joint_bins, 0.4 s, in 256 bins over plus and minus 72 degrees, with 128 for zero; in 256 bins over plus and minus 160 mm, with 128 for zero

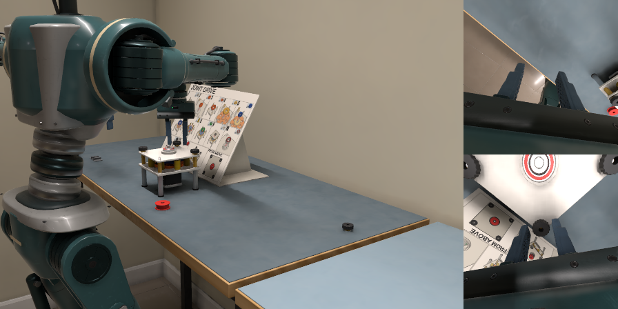R joints 86 -14 -95 64 -92 84 -148, 426 155 126, 1 0 -100, -73 69 0, 35. L joints 66 95 -70 132 88 -85 -123, 296 374 162, 0 0 -100, 34 -94 0, 50. Torso joints 471. Base. Camera -480 -1050 455, 67 71 -24, 73 -69 0

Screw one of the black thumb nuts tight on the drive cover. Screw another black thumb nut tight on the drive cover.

128 128 128 128 128 128 127 75 128 128 128 128 128 128 128 116 128 128 128 128
